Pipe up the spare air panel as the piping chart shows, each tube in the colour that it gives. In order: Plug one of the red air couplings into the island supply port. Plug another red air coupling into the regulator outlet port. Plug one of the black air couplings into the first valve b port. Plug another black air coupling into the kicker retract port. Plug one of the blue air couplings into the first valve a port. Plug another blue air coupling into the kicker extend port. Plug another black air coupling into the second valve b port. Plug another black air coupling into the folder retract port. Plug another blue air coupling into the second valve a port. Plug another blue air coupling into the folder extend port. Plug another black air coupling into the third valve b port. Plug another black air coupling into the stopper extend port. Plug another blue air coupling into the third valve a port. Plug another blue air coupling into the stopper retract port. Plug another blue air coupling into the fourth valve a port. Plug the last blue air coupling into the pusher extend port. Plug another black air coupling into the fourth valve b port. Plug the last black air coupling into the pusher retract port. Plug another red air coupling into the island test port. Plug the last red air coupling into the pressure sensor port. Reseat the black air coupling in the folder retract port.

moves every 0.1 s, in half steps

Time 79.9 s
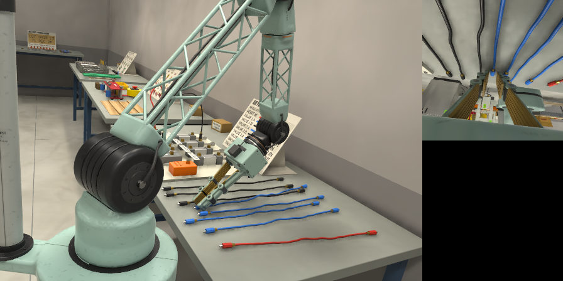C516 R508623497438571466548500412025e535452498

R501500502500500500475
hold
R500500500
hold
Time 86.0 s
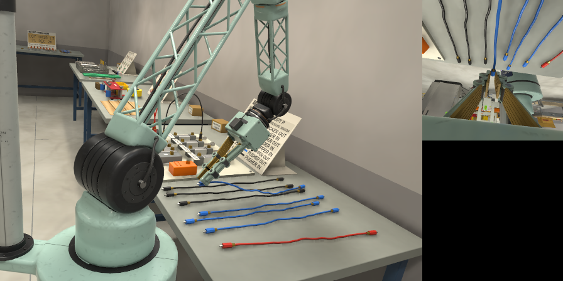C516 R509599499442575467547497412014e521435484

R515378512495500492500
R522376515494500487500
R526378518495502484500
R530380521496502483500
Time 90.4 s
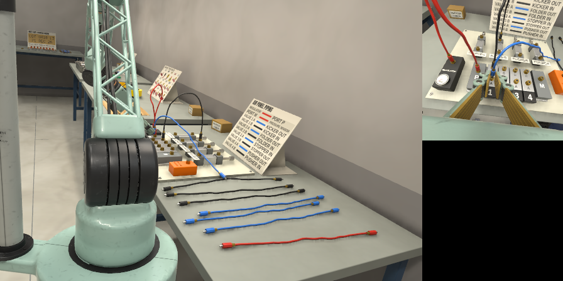C516 R440604622563571531544500410014e416456522

hold
hold
hold
hold
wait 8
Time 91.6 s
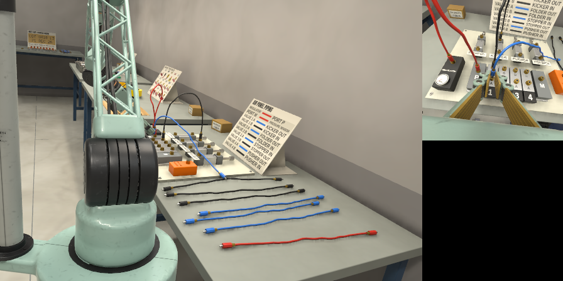C516 R440604622563571531544500410014e416456522

hold
hold
hold
hold
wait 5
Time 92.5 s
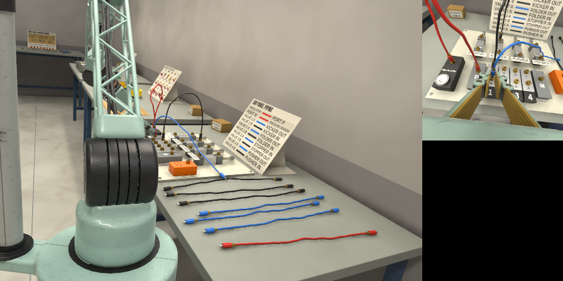C516 R440604622563571531544500410014e416456522

hold
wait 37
R500504500501500497500
R500508500503500493500
R500512500504500492500
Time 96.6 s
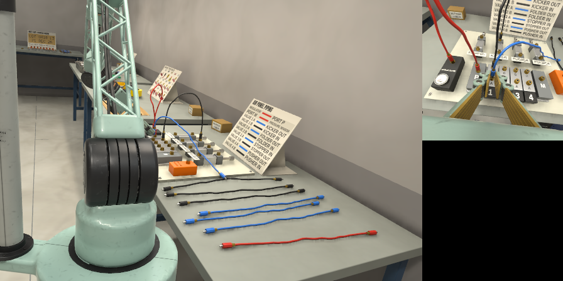C516 R440606622565569532544500410014e415458523

R500510500503500493500
R500510500
R500510500
R500512500
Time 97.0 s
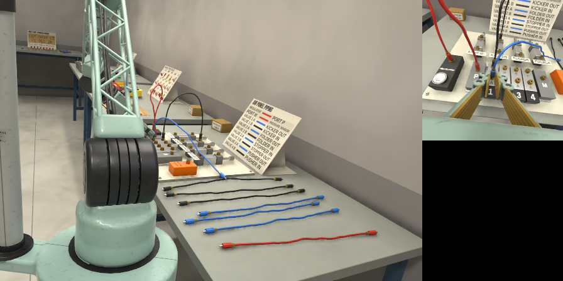C516 R440608622567567533544500410014e413460525

R500512500
R500514500
R500516500
R500518500
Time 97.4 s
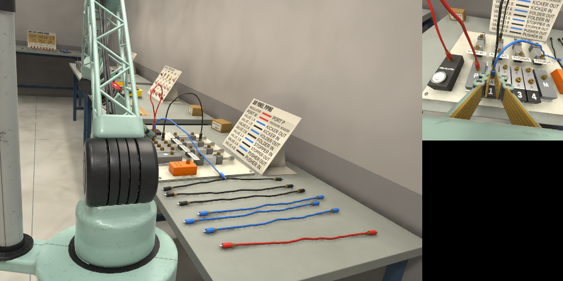C516 R440609622567566533544500410014e412461526

R500518500
hold
hold
hold
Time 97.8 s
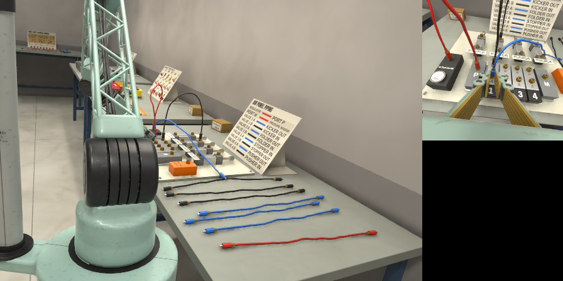C516 R440610622567566533544500410014e412462526

R501502502
R501498502
R500496500
hold
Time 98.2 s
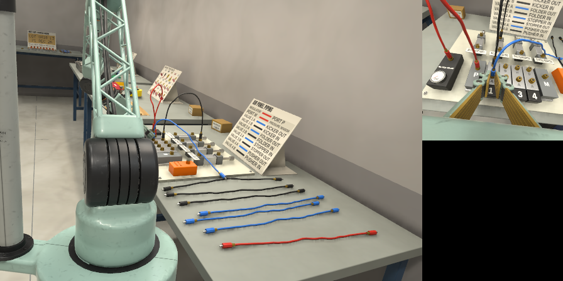C516 R440610622566568532544500410014e413461526

hold
R500500500500500500500
hold
hold
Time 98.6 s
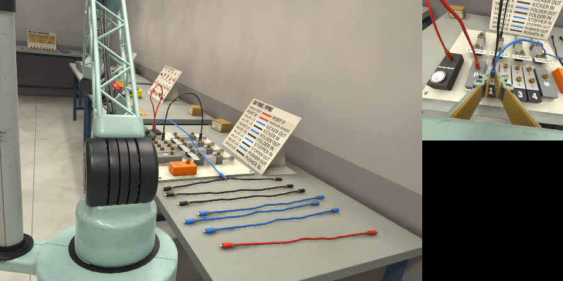C516 R440610622566568533544500410014e413461526

hold
R500500500500500500511
hold
hold
hold
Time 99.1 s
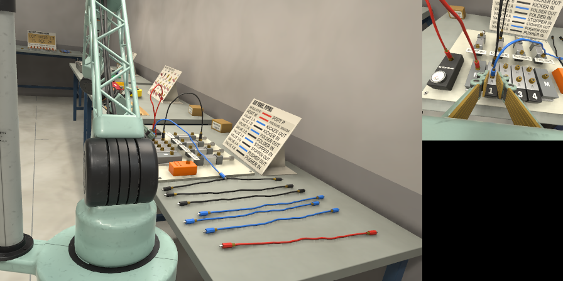C516 R440610622566568533544500410025e413461526

R496494498
R483478492
R472460483
R469446470500502500500
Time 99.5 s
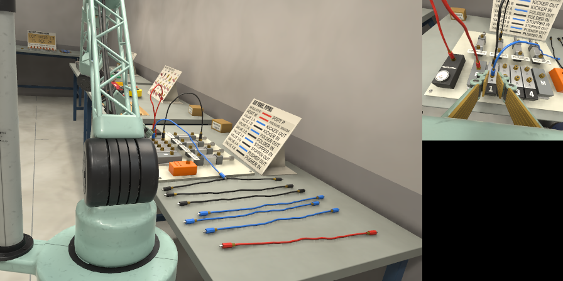C516 R437605620566568533544500410025e412458522

R489442457498508501505
R536452443497520502500
R581466437496530505500
R604480439497538507500
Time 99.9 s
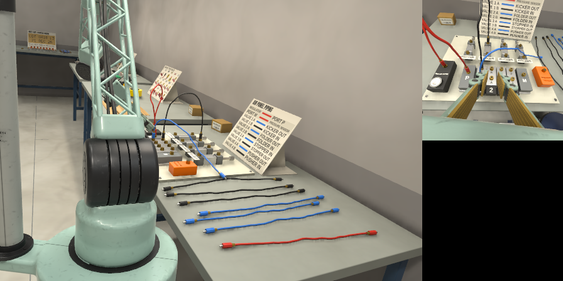C516 R443595609568569525533501406030e417449514

R610488442497540509500
R612492445498542511500
R613492443498546511500
R612494445500546512500
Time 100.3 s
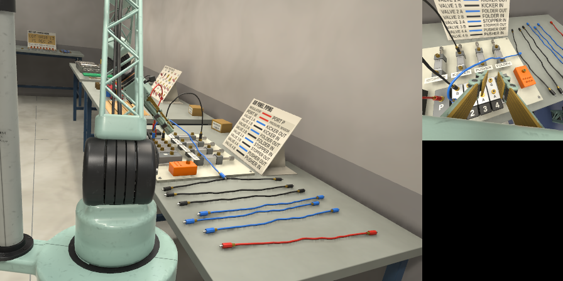C516 R467592596566575504504503400030e433444513

R614492444500546512500
R616492443500546512500
R614494444502546511500
R614494444502544511500
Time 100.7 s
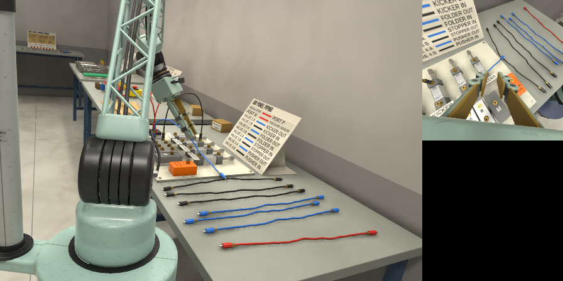C516 R492591584556581486470504405030e452440512

R611500444502540511500
R611510444501538509500
R604526446502534506500
R583548455502528506500
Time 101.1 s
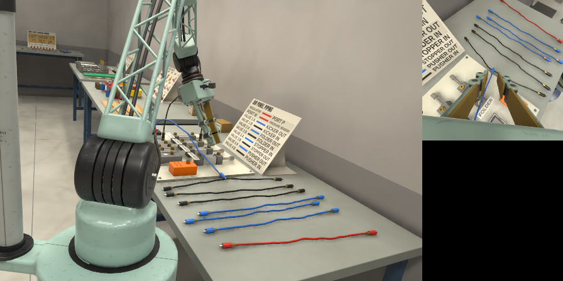C516 R513592573544586474446502416030e470438510

R559564466501524504500
R533570481501516504500
R515566490499508503500
R507552493500504500500
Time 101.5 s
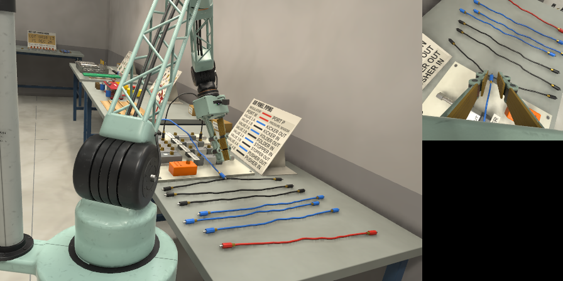C516 R525608566535588467433499426030e480445517

R505538497
R502518496
hold
hold
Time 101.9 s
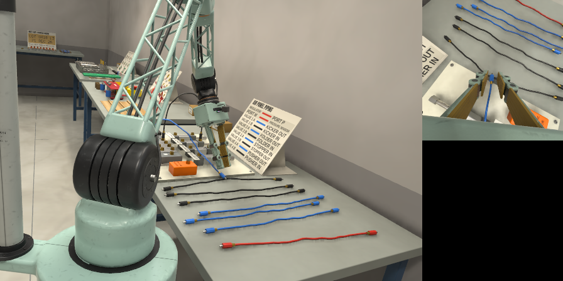C516 R526613566535588467432500427030e481448520

hold
R500502500
R502506499501500502500
R502510499
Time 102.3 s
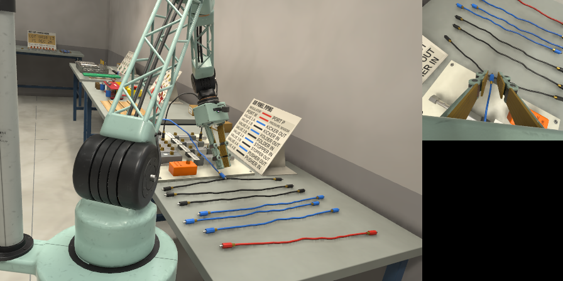C516 R526613566535588468432500426030e482447520

R502510499501498502500
R502510499503498501500
R502510499
R502510499501500502500
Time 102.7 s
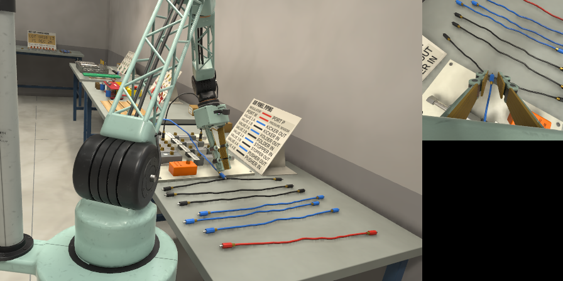C516 R526616565535589469433500426030e482448520

R502512499
R502512499
R500512500
R502510499
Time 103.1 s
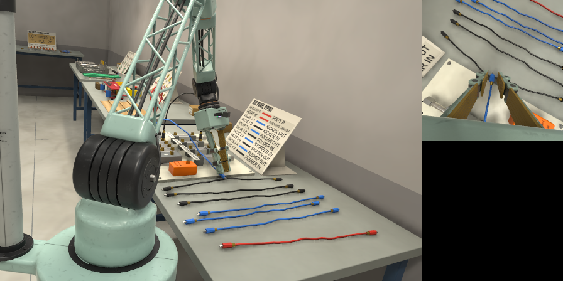C516 R526618565534589469433500426030e483449521

R502510499
R502512499
R502510499
hold
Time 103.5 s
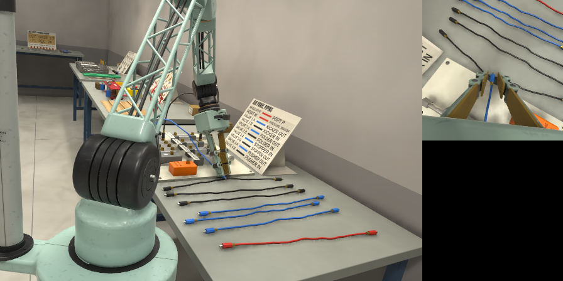C516 R527621565534589469433500426030e483450523

hold
R500500500500500500470
hold
hold
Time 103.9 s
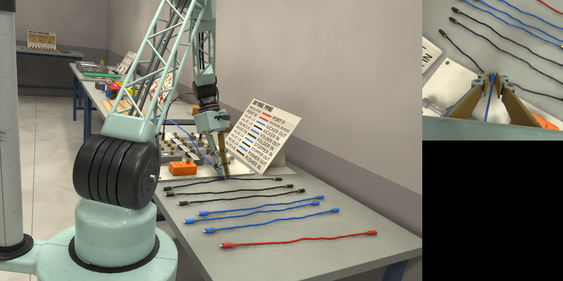C516 R527621565534589469433500426015e484451523

hold
hold
hold
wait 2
R495480503
